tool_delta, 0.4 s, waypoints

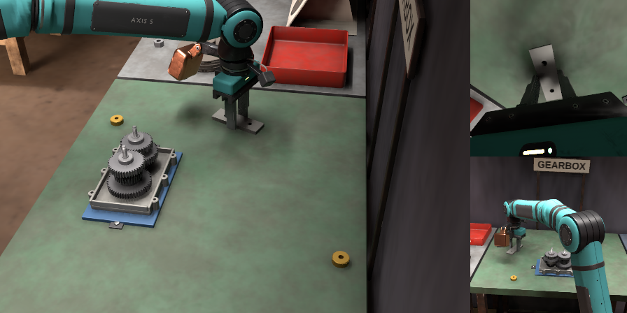R -5 709 1033, 0 100 0, -54 0 -84, 35. Camera 1563, -1 62 79, 100 1 0

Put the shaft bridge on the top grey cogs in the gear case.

R499505446500500511490
